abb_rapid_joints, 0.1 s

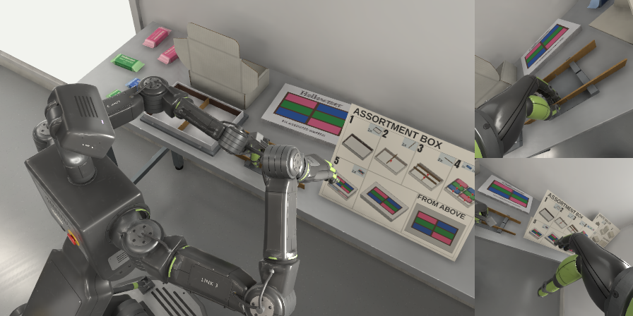R joints 96 73 -48 109 -94 105 -148, 408 -370 299, 0 0 -100, 100 0 0, 96, tips 15 -12 123, 21 106 124, 4 106 125, -13 107 122, -28 104 102. L joints 86 1 -92 83 49 -92 97, 525 -72 29, 0 0 -100, -97 -26 0, 0, tips 15 -41 124, 24 -56 126, 6 -56 125, -10 -40 65, -21 -39 59. Torso joints 383. Base. Camera -198 -866 1329, 40 50 -76, 75 -66 -3
T_ROB_R: MoveAbsJ [96.4,72.8,-47.9,109.1,-94.2,104.8,-147.5], vmax, fine, tool0;
T_ROB_R: g_MoveTo 96.0;
T_ROB_R: Set_thumb [14.9,-12.0,123.1];
T_ROB_R: Set_index [21.1,105.7,124.2];
T_ROB_R: Set_middle [3.9,106.3,125.3];
T_ROB_R: Set_ring [-12.6,106.7,121.6];
T_ROB_R: Set_little [-28.2,104.4,102.2];
T_ROB_L: MoveAbsJ [86.2,1.1,-92.1,82.9,49.4,-91.9,97.2], vmax, fine, tool0;
T_ROB_L: g_MoveTo 0.0;
T_ROB_L: Set_thumb [15.3,-41.2,124.0];
T_ROB_L: Set_index [24.1,-55.9,125.6];
T_ROB_L: Set_middle [6.5,-55.9,125.5];
T_ROB_L: Set_ring [-9.9,-40.3,65.5];
T_ROB_L: Set_little [-21.4,-38.8,59.3];
Set_torso [383.4];
Set_base [0.0,0.0,0.0];

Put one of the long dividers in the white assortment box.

T_ROB_R: MoveAbsJ [96.4,72.9,-47.8,109.1,-94.2,104.8,-147.5], vmax, fine, tool0;
T_ROB_L: MoveAbsJ [87.2,1.1,-91.1,83.3,50.3,-92.9,96.6], vmax, fine, tool0;
T_ROB_L: Set_thumb [17.2,-59.7,116.1];
T_ROB_L: Set_index [21.1,-43.5,120.8];
T_ROB_L: Set_middle [5.7,-43.4,119.8];
T_ROB_L: Set_ring [-9.9,-40.3,62.9];
T_ROB_L: Set_little [-20.4,-38.8,57.4];
